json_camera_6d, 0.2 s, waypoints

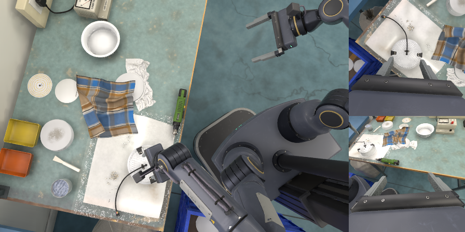R 261 -243 750, -75 18 64, -11 -98 15, 110. L -84 172 787, -38 27 88, -40 -91 11, 70. Camera 1743, 0 -12 -99
{"right": {"position": [0.261, -0.243, 0.750], "rotation": [-0.654, -0.041, -0.756, -0.112, -0.982, 0.150], "gripper": 0.110}, "left": {"position": [-0.084, 0.172, 0.787], "rotation": [-0.834, 0.311, -0.456, -0.398, -0.911, 0.108], "gripper": 0.070}}

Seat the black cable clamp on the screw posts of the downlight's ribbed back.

{"right": {"position": [0.261, -0.243, 0.750], "rotation": [-0.653, -0.041, -0.756, -0.111, -0.983, 0.149], "gripper": 0.110}, "left": {"position": [-0.078, 0.168, 0.775], "rotation": [-0.831, 0.311, -0.460, -0.400, -0.911, 0.106], "gripper": 0.070}}
